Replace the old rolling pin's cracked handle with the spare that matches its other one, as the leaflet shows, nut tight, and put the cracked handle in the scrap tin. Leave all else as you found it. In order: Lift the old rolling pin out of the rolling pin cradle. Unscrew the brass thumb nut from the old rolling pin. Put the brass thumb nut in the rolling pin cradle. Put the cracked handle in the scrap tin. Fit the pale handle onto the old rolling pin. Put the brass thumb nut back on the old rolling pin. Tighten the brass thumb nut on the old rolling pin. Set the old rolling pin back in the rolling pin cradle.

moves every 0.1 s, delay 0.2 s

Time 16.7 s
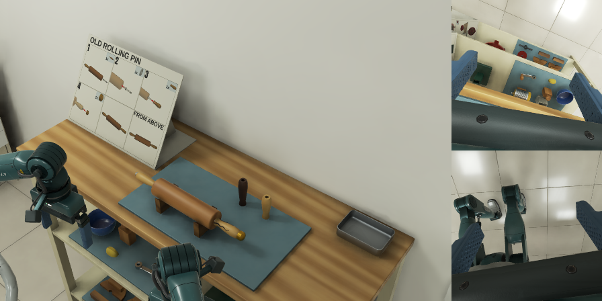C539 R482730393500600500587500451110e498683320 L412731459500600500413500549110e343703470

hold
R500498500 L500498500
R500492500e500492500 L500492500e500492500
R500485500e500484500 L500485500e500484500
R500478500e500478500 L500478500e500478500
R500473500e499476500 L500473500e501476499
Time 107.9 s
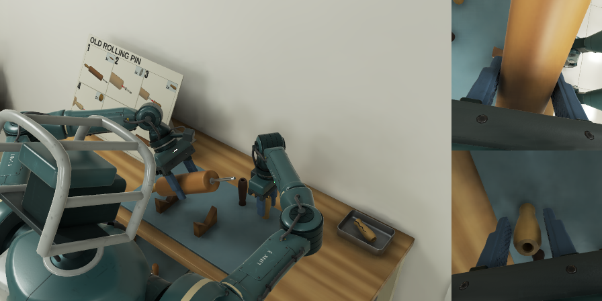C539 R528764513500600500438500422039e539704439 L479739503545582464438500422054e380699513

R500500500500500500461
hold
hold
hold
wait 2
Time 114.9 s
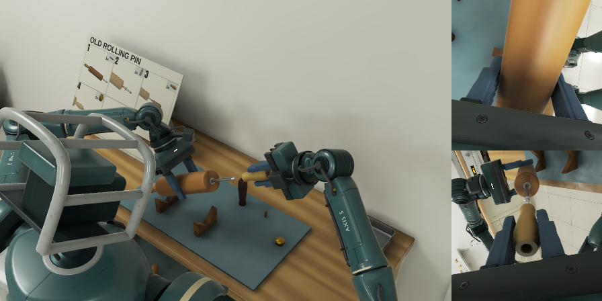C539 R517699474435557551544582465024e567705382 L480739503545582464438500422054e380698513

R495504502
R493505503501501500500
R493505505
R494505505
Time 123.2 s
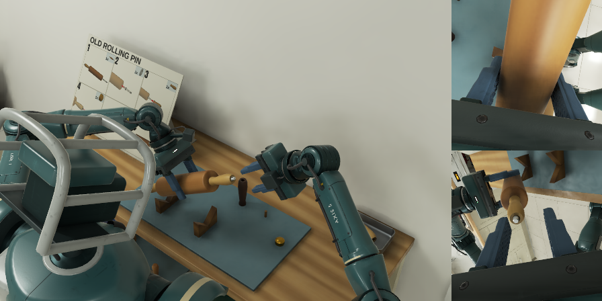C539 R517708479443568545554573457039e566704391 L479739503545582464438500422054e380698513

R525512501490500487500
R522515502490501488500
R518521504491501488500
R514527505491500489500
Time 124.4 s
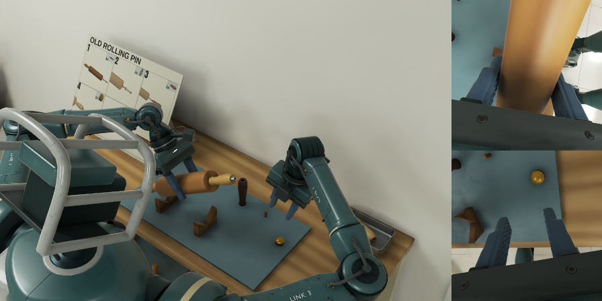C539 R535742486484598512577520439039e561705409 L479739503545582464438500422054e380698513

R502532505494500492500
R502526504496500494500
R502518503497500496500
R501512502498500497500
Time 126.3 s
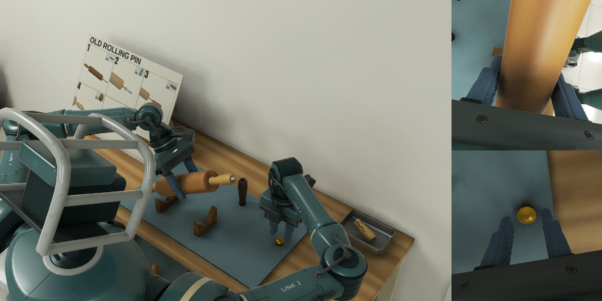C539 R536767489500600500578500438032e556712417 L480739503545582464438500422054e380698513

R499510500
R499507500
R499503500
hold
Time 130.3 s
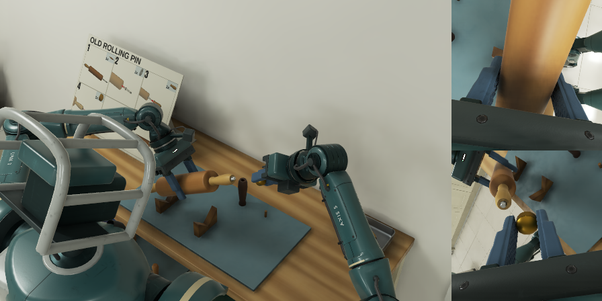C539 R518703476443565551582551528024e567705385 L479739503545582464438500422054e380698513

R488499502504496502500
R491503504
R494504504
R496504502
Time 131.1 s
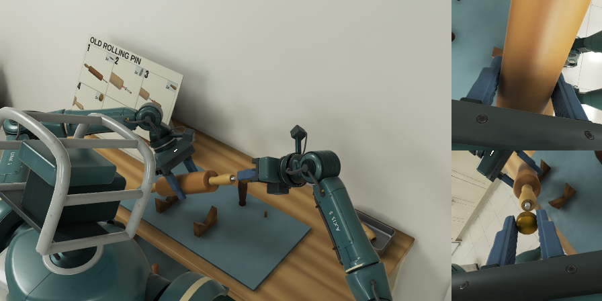C539 R512703477436557551577552538024e566708386 L480739503545582464438500422054e380698513

R499501500
R497502502
R495504504
R494505505
R494505505
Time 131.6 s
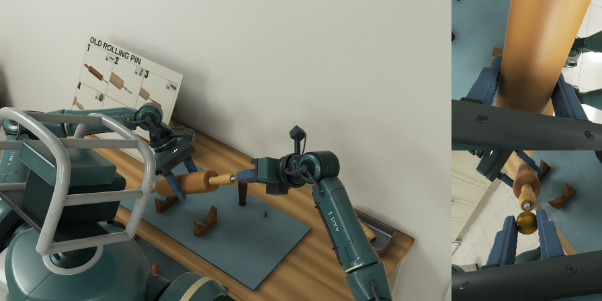C539 R511704478436558551577551538024e566708387 L480739503545582464438500422054e380698513

R494505505
R494505505
R495504504
R496503503
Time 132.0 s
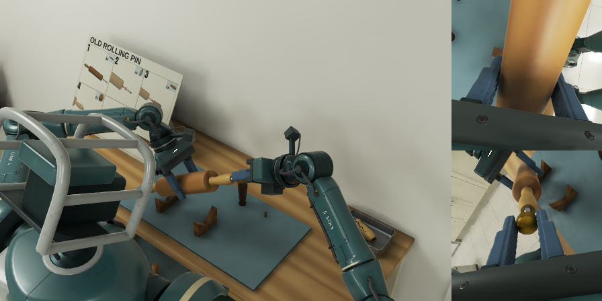C539 R508706480436558551577552538024e566709389 L480739503545582464438500422054e380698513

R497502502
R497502501
R498502501
R498503502
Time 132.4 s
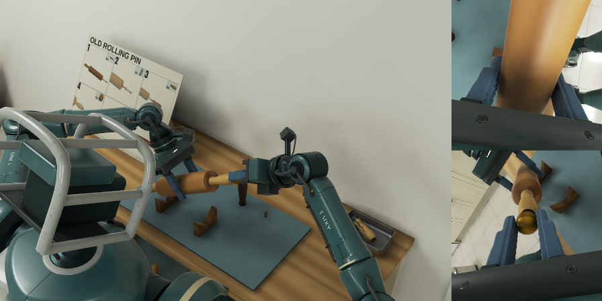C539 R507707481436558551577551538024e566710391 L480739503545582464438500422054e380698513

R498502502
R498502502
hold
hold
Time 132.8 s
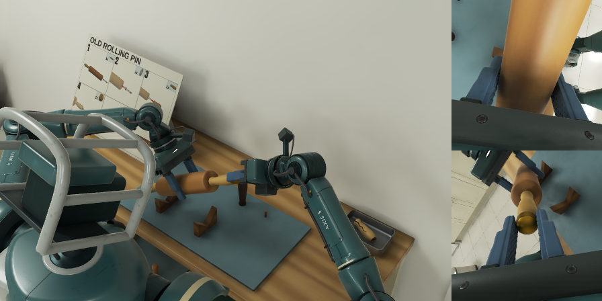C539 R506708482436557551577552538024e566710391 L479740504545582464437500422054e380698513

hold
R498501500497502502500
R498501500494506506500
R498501501488512510500
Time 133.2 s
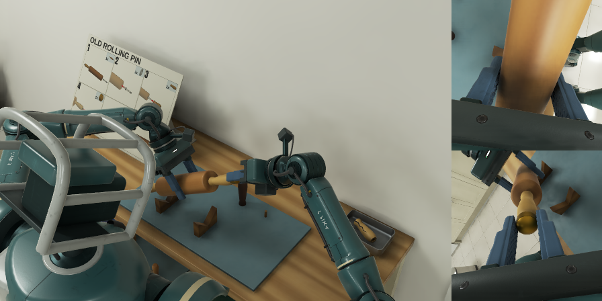C539 R506708482436557551576553537024e566710391 L479740504545582464438500422054e380698513

R499501501482517515500e501492497
R499501501476521519500
R499501500473524522500
R499501500472526523500
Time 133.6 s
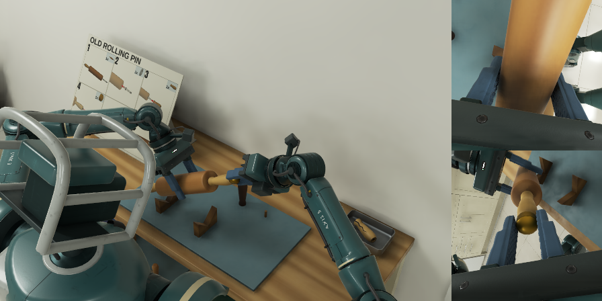C539 R506708482436557551568573505024e566708390 L479740504545582464437500422054e380698513

R499501501471526523500
R499500501471526523500
R499500501471526523500
R499501500472526523500
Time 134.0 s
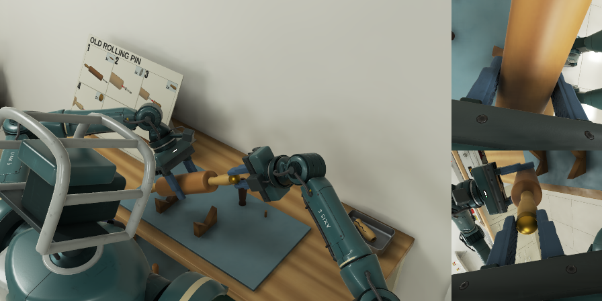C539 R506708482436557551534581452024e566705390 L479740504545582464438500422054e380698513

R499501500472526523500e501491498
R499501500471526523500
R499500501470527523500
R499500501471526523500
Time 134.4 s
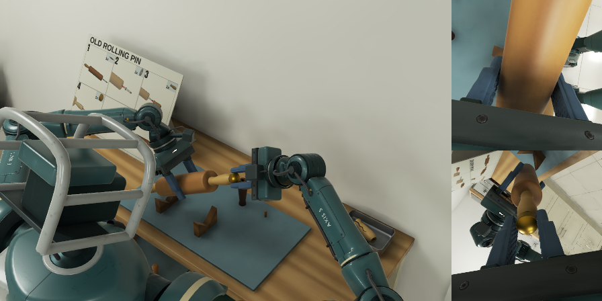C539 R506708482436557551486557419024e566703388 L479740504545582464438500422054e380699513

R498501500472526523500
R498501500471526523500
R498500500471526523500e500490497
R498500501471526523500
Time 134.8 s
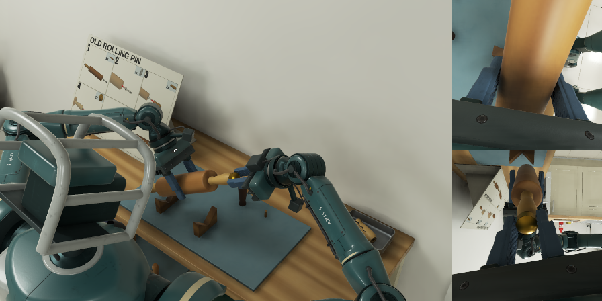C539 R506708482436557551439503421024e566700387 L479740504545582464438500422054e380699513

R498501500471526523500
R499501501472526523500
R499501501471526524500
R499500500471526524500
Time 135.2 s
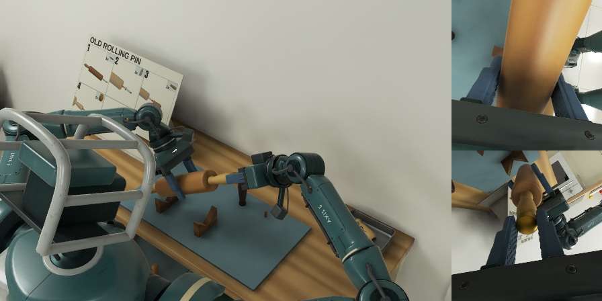C539 R506708482436557551423459451024e566697386 L479740504545582464438500422054e380699513

R499501500471526523500
R499501500471526523500e499489498
R499501501471526523500
R499501501471526523500
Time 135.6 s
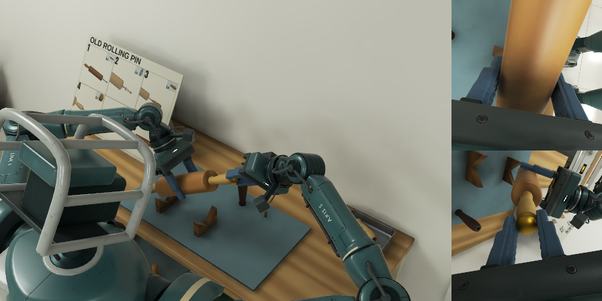C539 R506708482436557551435424503024e566694385 L479740504544582464438500422054e380699513

R500501500471526523500
R500501500470526523500
R499501500471526523500
R499501501471526523500
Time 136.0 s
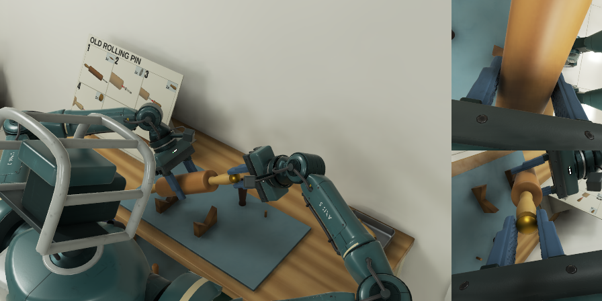C539 R506708482436557551473421554024e566691385 L479740504544582464438499421054e380698513

R499501501471526523500
R499501500470526523500e498488498
R499501500471526523500
R499501500471525523500
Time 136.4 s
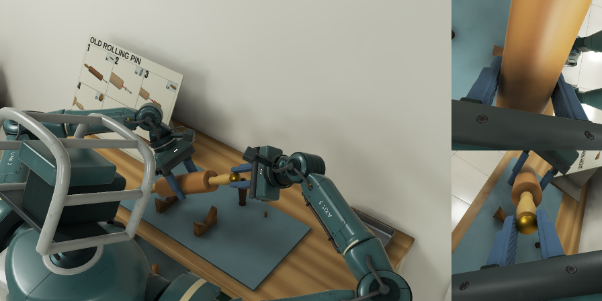C539 R506708482436557551522450584024e565687384 L479740504544582465438499422054e380698513

R499501500471525523500
R499501500474523520500
R499501500478520517500
R499501500484514513500
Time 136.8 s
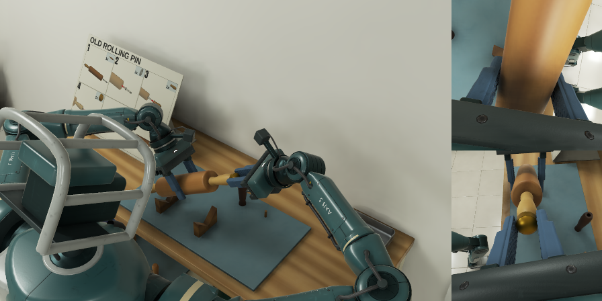C539 R506708482436557551561497580024e564683383 L479740504544582465438500422054e380698513

R499502500489509508500
R499501500495504504500
hold
R499501500499500500500
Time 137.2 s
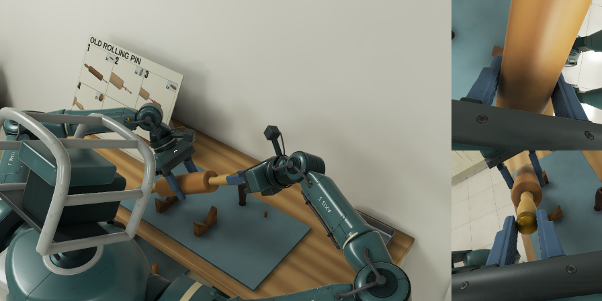C539 R506708482436557551571518568024e564682383 L479740504544582464438500422054e380698513

hold
hold
R500501499
R501500499
R501499498
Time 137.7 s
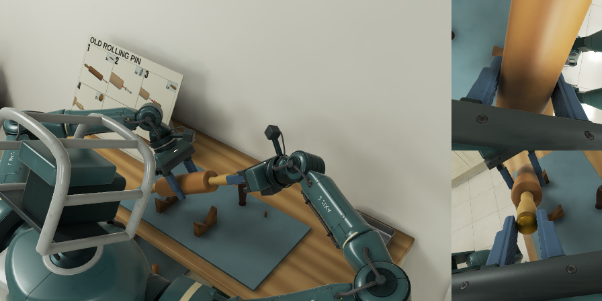C539 R506708482436557551571519568024e564682383 L479740504544582464438500422054e380698513

R502499498
R502498497
R503498497
hold
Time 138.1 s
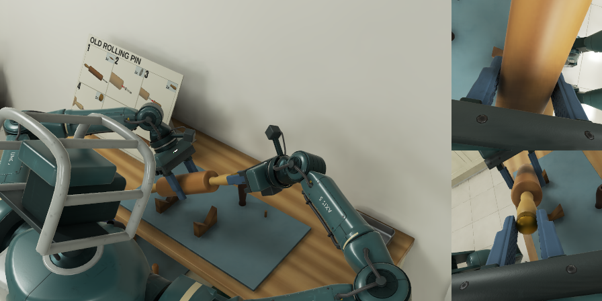C539 R506708482436557551571519568024e564682382 L480739503544582465438500422054e380698513

hold
hold
R500500500
R498501501500500500515
R498501501500500500509
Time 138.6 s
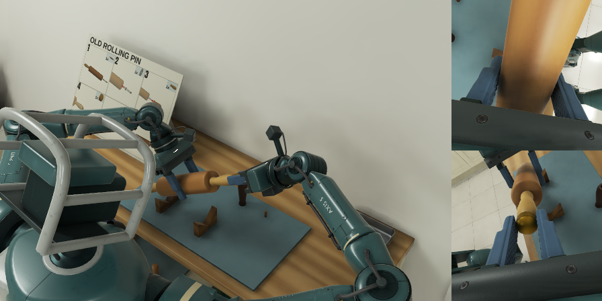C539 R506708482436557551571519568024e564682382 L480739503544582464438500422054e381698513

hold
hold
R500500499501499499500
R500500499504497497500
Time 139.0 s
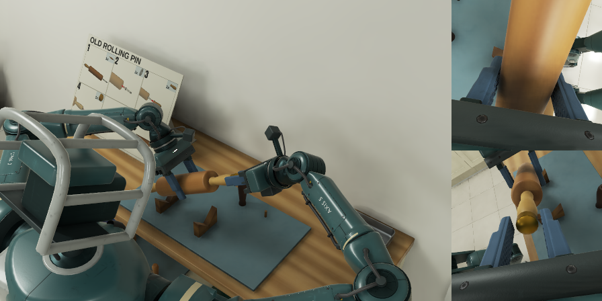C539 R506708482436557551571519568033e564682383 L480739503545582464437500422054e380698513

R500500499508493494500
R500500500515486488500
R500499500522480482500
R500500500528475477500
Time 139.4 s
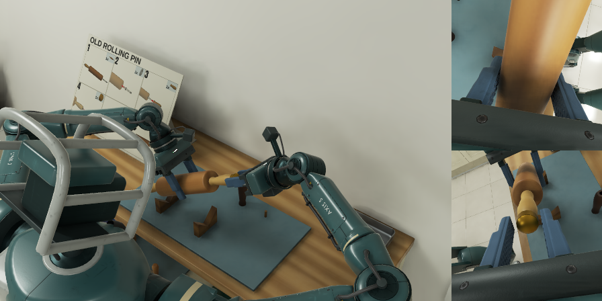C539 R506709482436557551564504577033e564683383 L479739503545582464438500422054e380698513

R500500500532471474500e502508501
R500500500534470473500
R500499500534469473500
R500500499534469472500
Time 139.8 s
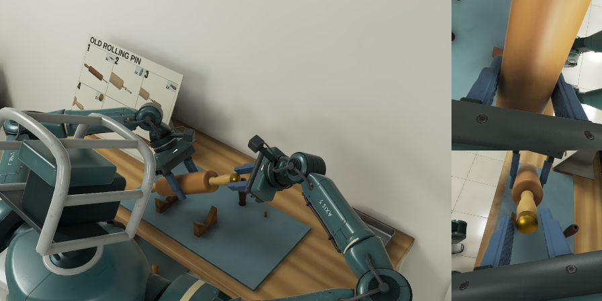C539 R506708482436557551515444582033e565687383 L479739503545582464438500422054e380698513

R499500500534470472500
R499500500534470473500
R500500499534469473500e501507501
R501500500534469473500
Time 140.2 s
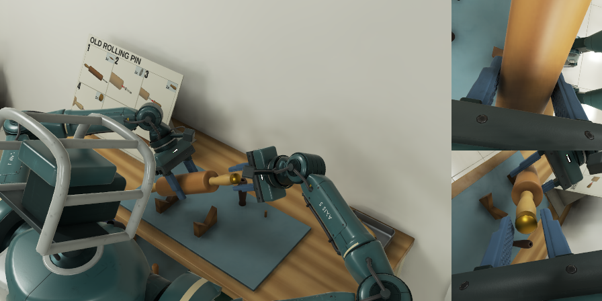C539 R506708482436558551457418539033e566692385 L479739503545582464438500422054e380698513

R500499500534470473500
R499500500534470473500
R499501500535469472500
R500500500534469472500
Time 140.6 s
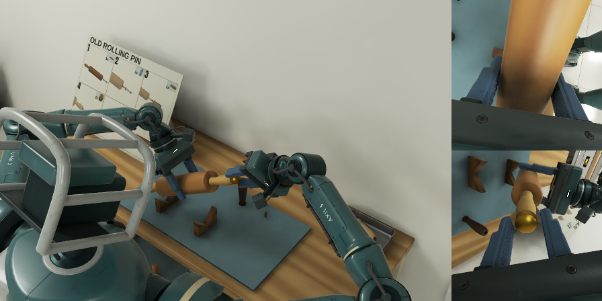C539 R506708482436557551425440474033e566695385 L479739503545582464438500422054e380698513

R500500500534470472500e500505502
R500499500534469473500
R500499499534469473500
R500499499534469472500
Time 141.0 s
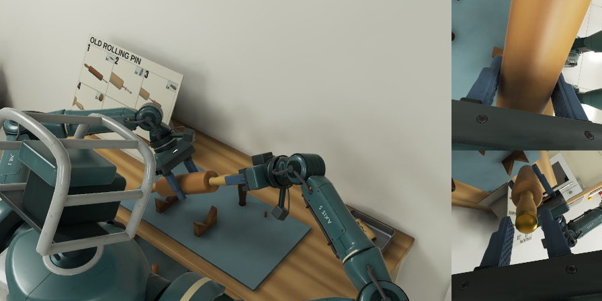C539 R506708482436557551431487429033e566698387 L479739503545582464438500422054e380699513

R500500499534470473500
R500500500535469472500
R500500500534469472500e500506503
R499500500534469472500
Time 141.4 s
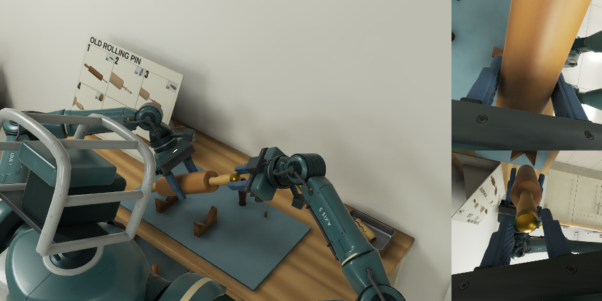C539 R506708482436557552475548416033e566702388 L479739503545582464438500422054e380698513

R499500500534469473500
R500500499535469472500
R501500500534469472500
R500500500534469472500e499504504
